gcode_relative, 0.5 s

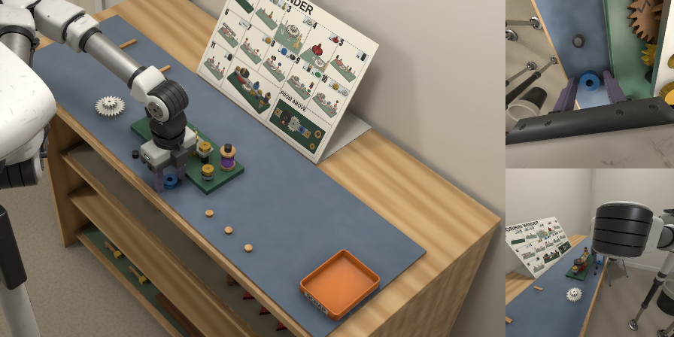R 547 -70 23, 0 0 -100, 100 -6 0, 46. Base. Camera -184 -929 1235, 53 45 -72, 69 -72 5

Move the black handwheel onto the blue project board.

G91 G1 X-0.1 Y-0.1 Z13.8 A0.0 B0.0 C0.0 S43.4
